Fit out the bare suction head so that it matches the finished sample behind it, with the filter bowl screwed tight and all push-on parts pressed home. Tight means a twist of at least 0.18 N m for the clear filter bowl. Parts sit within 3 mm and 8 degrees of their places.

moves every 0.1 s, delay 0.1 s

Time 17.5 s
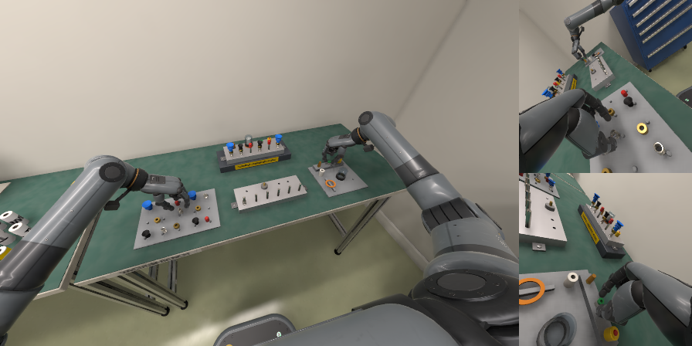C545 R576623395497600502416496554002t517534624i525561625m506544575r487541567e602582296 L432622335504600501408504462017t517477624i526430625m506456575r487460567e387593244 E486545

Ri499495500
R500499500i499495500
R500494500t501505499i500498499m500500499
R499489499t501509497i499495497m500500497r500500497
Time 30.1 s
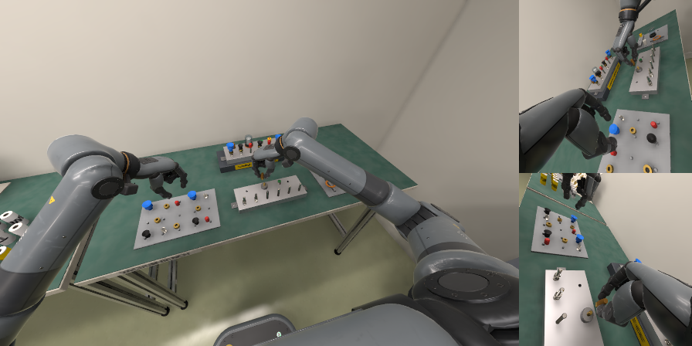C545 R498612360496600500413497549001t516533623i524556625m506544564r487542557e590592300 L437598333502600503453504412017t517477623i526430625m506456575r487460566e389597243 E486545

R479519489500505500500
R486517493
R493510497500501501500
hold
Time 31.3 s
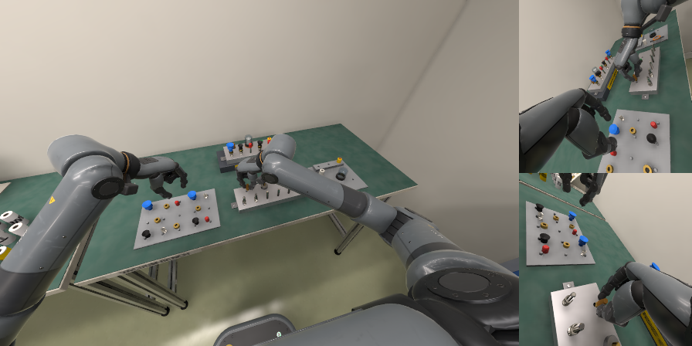C545 R488620356498600500416498555001t516533623i524556625m506544564r487542557e585596300 L437598333502600503453504412017t517477623i526430625m506456575r487460566e389597243 E486545

R499505500
R500505500
hold
hold
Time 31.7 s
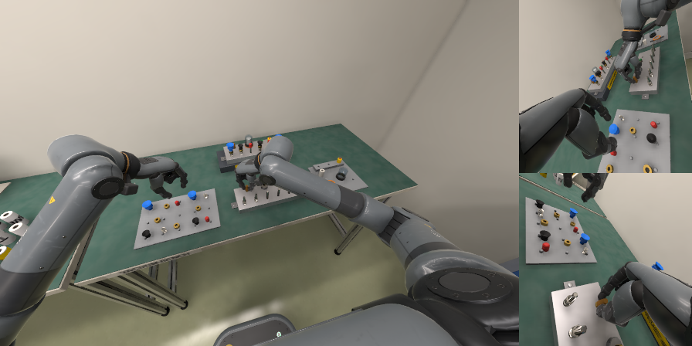C545 R488622356499600500416499555001t516533623i524556625m506544564r487542557e585597300 L437598333502600503453504412017t517477623i526430625m506456575r487460566e389597243 E486545

hold
R500501501t503511497i499490496m500501500r500501500
R500503501t503514495i499487494
R501505500t503515495i499486494
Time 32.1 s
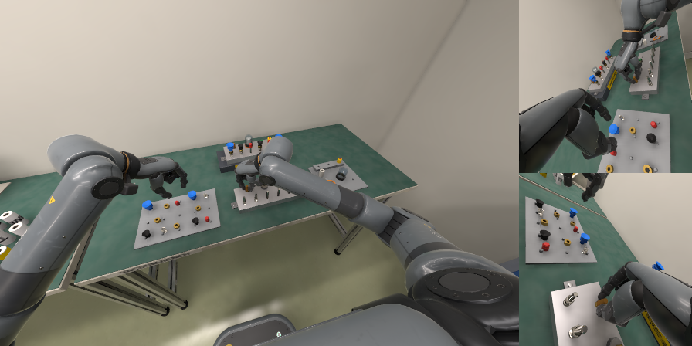C545 R488622356499600500416499555001t516533623i524555625m506545564r486543556e585597300 L437598333502600503453504412017t517477623i526430625m506456575r487460566e389597243 E486545

R501507500
R501507501
R500500501500500500500
R501500501
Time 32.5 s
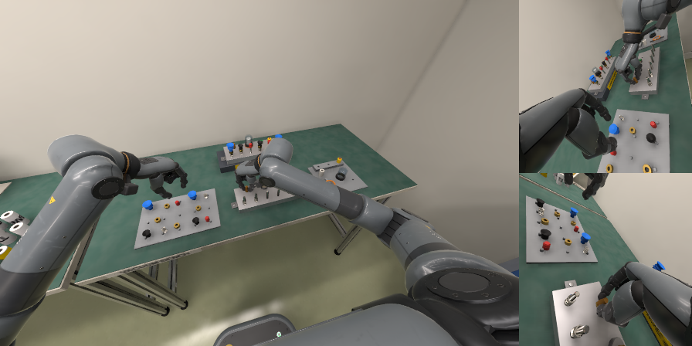C545 R488623356499600501416498554000t516533623i524555625m506545564r486543557e585597300 L437598333502600503453504412017t517477623i526430625m506456575r487460566e389597243 E486545

hold
hold
hold
hold
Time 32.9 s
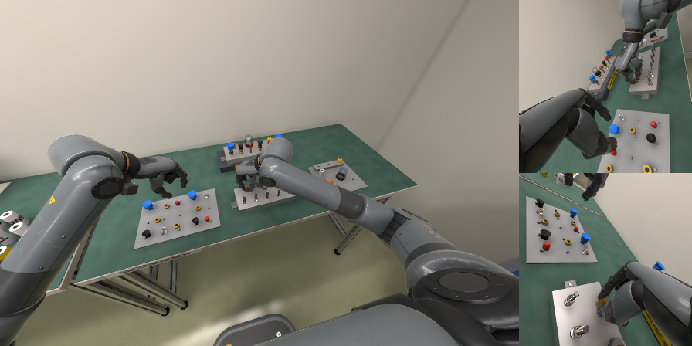C545 R488623356499600501416498554000t516533623i524556625m506545564r486543557e585597300 L437598333503600503453504412017t517477623i526430625m506456575r487460566e389597243 E486545

L500501500500501500500
R501501501500502500500t502507498i500493498 L496504496500505500500
R501501501500504500500t500499500i500501500 L492507491500509500500
L492510490500513500500
R501501501t500498500i500502500 L493511490500516500500
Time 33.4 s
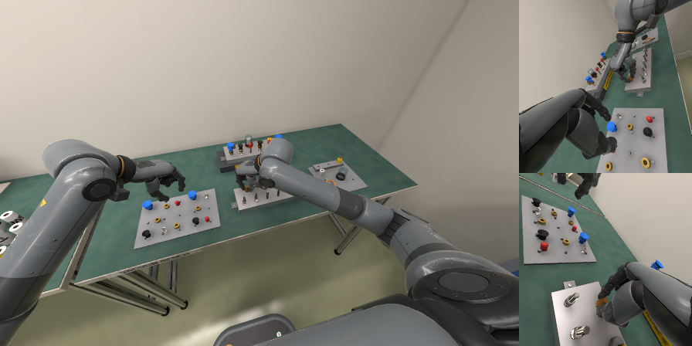C545 R488623356498600501418498557003t516532623i524557625m506545564r486543557e585597300 L435601330503600503443504418017t517477623i526430625m506456575r487460566e388597239 E486545

R501500501t500498500i500502500 L493511492500517500500
R501496501t500497500i500503500 L493512492500518500500
R505482501t500491500i501511499m500499505r500498504 L493512492500518500500
R512470502t501492500i501511499m500498507r500498506 L493511492499517500500
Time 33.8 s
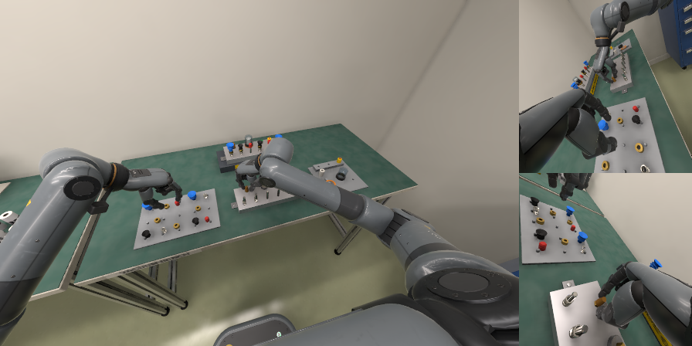C545 R489620356499600501418498557008t516529623i525561625m506545564r486542557e585596300 L432606326504600503423504436017t517477623i526430625m506456575r487460566e387597235 E486545

R526469506500499500500t501495500i501509500m500498507r500497507 L493512492499517500500
R538474509500498500500i500503500m500500506r500499506 L494513491500517500500
R545482511499498500500i500500501m500501505r500500504 L494512492500517500500
R549487512499498500500 L493511492500518500500
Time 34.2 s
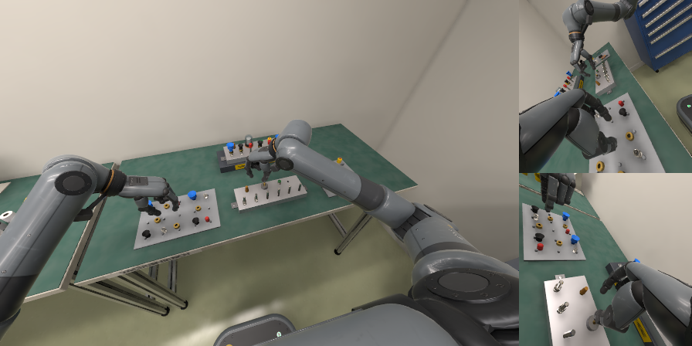C545 R503609360498600501417498556017t517523623i526570625m506543573r487540565e595590298 L429611323504600501410504458017t517477623i526430625m506456575r487460566e387597234 E486545

R550491512500498500500r500500502 L493511493500518500500
R550493511500498500500r500500501 L494512493499517500500
R550495510500498500500 L494513493499517500500
R551495511500498500500 L494513493500516500500
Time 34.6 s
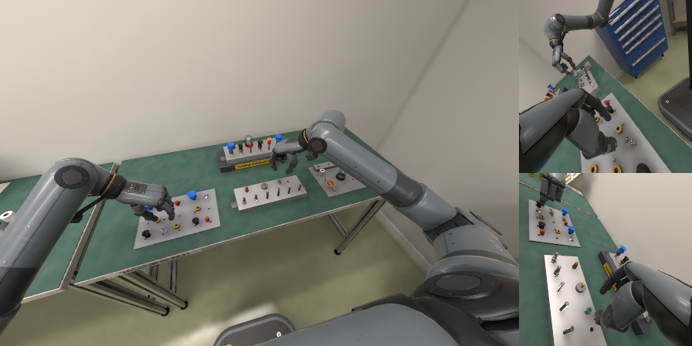C545 R525606365498600501415497553017t517524623i526569625m506544575r487540567e605585290 L426616320504600500402504483017t517477623i526430625m506456575r487460566e386596236 E486545

R552494512500498500500 L495514493500513501500
R552493511 L495514493500508501500
R551494511499498500500 L497509496
R550494513 L499503499500501500500
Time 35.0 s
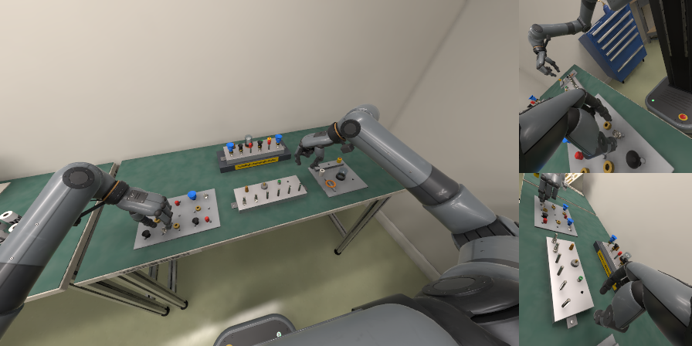C545 R547603370497600501414497551017t517524623i526569625m506544575r487540567e611580284 L424622317504600500400504496017t517477623i526430625m506456575r487460566e386596235 E486545

R550493514500498500500
R550493513500498500500 L500500500
R549494512500498500500
R546494511
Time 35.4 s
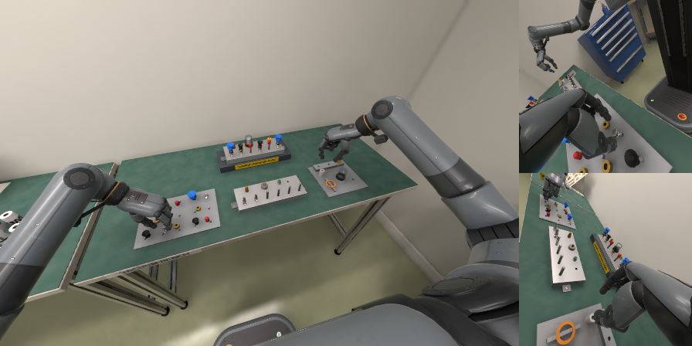C545 R569600375496600501412496548017t517524623i526569625m506544575r487540567e613577283 L424622317504600500400504496017t517477623i526430625m506456575r487460566e386596235 E486545

R539494509500499500500
R531495507
R517497504
R505499501
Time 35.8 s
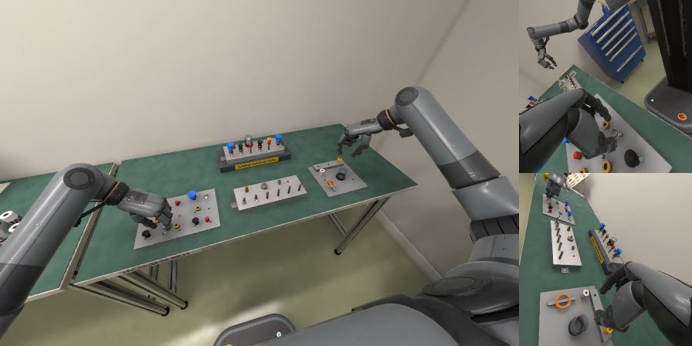C545 R582598378496600501412496547017t517524623i526569625m506544575r487540567e613575284 L424622317504600500400504496017t517477623i526430625m506456575r487460566e386596235 E486545

hold
hold
L499506500t500495500i499505500
L499511501
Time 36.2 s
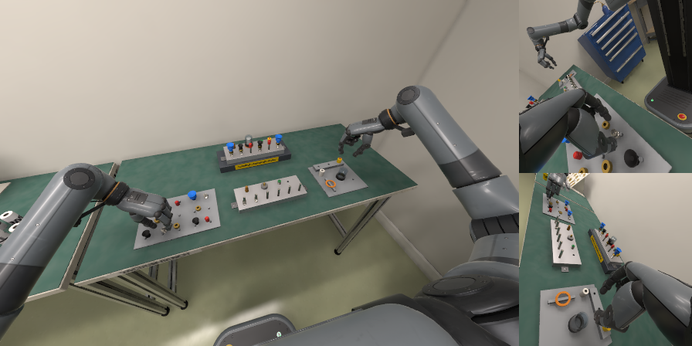C545 R582598378496600501412496547017t517524623i526569625m506544575r487540567e613575284 L424623317504600500400504496016t517476623i526431625m506456575r487460566e387596235 E486545

L500511500i500506500
L500508500t500496500i499506500
L500505499t500497500i500506500
Lt500496500i500506500
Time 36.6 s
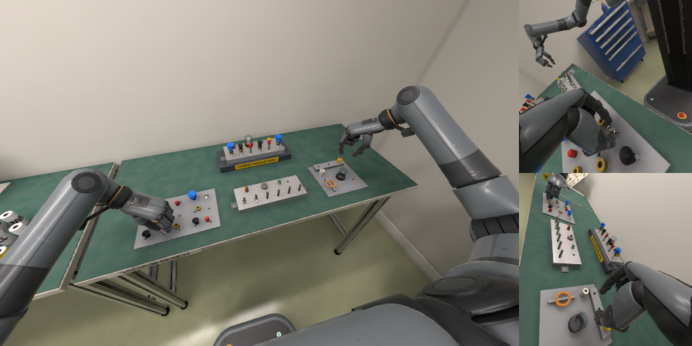C545 R582598378496600501412496547017t517524623i526569625m506544575r487540567e613575284 L424626317504600500400504496007t517470623i525439625m506456575r487460566e387597235 E486545

Lt500496500i500506500
L500499500t500496500i500506500
L500494500t500496500i499507500
L502489501i500505498
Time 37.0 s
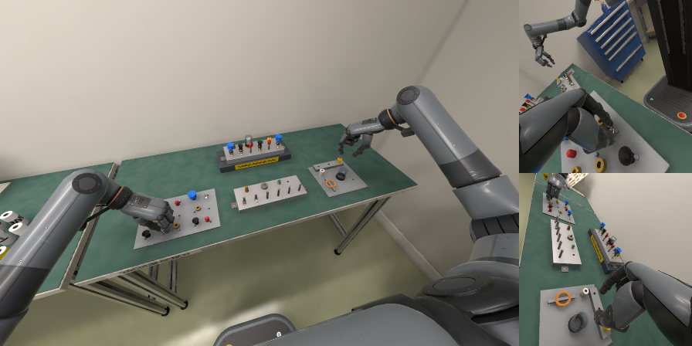C545 R582598378496600501412496547017t517524623i526569625m506544575r487540567e613575284 L424626317504600500400504496002t517468624i524443626m506456575r487460566e387597235 E486545

L514487506500496500500t501493498i499508496m500500497r500500497
L528488511500492500500
L540488514500488500500t502489497i499509497m500500497
L545488516500485500500m500500497r500500497
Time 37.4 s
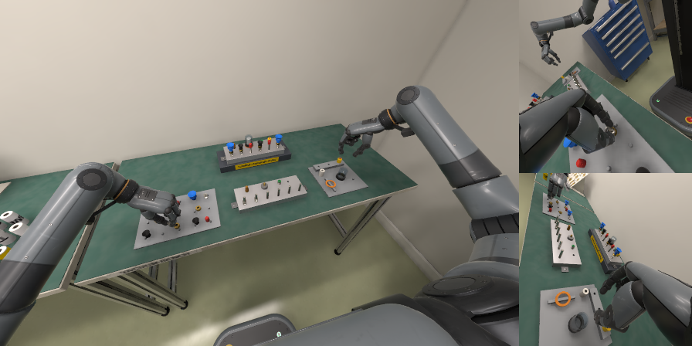C545 R582598378496600501412496547017t517524623i526569625m506544575r487540567e613575284 L435620321503600500401503486000t516467624i524445625m506456572r487460564e389598239 E486545

L548488516500483500500t502489497i499510497m500500497
L549489516500483499500t501492498i499509497m500500497r500500497e516510519
L549489516501484499500m500500497r500500497e518510521
L498500499500501500500t500502501i500499501m500500506r500500506
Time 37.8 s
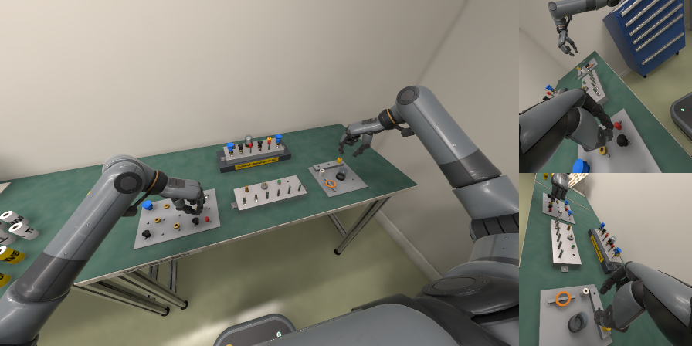C545 R582598378496600501412496547017t517524623i526569625m506544575r487540567e613575284 L455616328504600500407503462000t516461622i524451624m506456569r487460560e395602248 E486545

Lt500499501
Lr500500506
Lt501496500
Lt501498500
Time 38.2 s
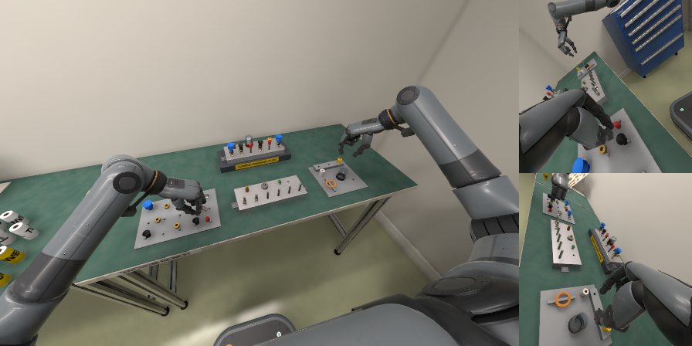C545 R582598378496600501412496547017t517524623i526569625m506544575r487540567e614575285 L450617326504600500405503468000t516461624i524449625m506456575r487460567e393600245 E486545

Lt501497499i500504499m500500499
L499499503500496500500t501500499i500501499
L498498508500491500500t500507500i501492500
L499498510500486500500t500514500i501483500m500500501
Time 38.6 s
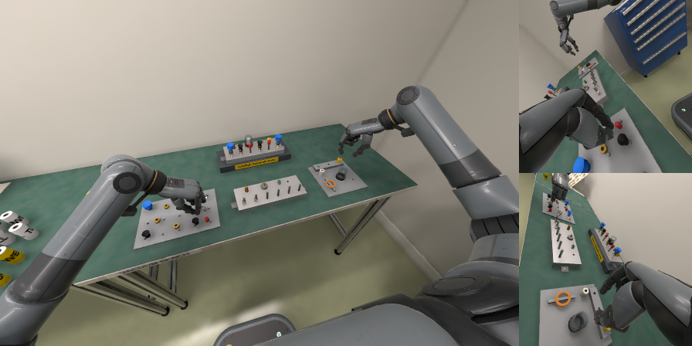C545 R582598378496600501412496547017t517524623i526569625m506544575r487540567e613575284 L449616328504600500407503462000t517462623i524448624m506456574r487460567e393601245 E486545

L501498509500483500500t500515500i502482500m500500501
L501499507500482500500i501488500
L500500506501481500500t500505500
L499500506501481500500
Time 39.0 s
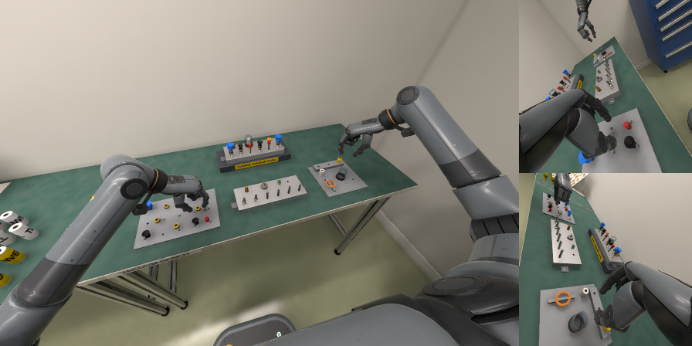C545 R582598378496600501412496547017t517524623i526569625m506544575r487540567e613575284 L449616331504600501421503439016t517476623i526431625m506456575r487460567e393602243 E486545

L499500506500481500500
L500501507500481500500
L500501507500481501500
L500501506500482501500
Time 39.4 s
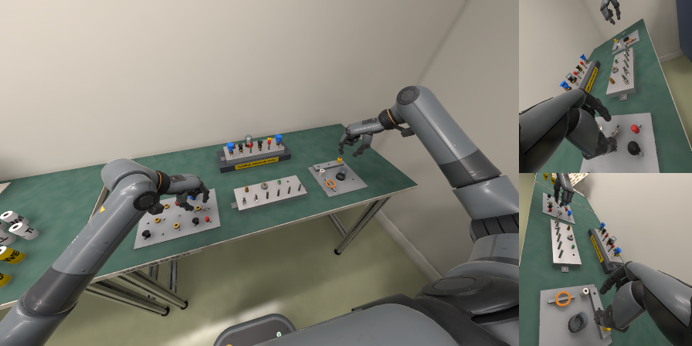C545 R582598378496600501412496547017t517524623i526569625m506544575r487540567e613575284 L449616334503600501441503419017t517477623i526431625m506456575r487460567e395604242 E486545

L500501506501482500500
L500501506501481500500
L500501507500481500500
L500501507500481500500
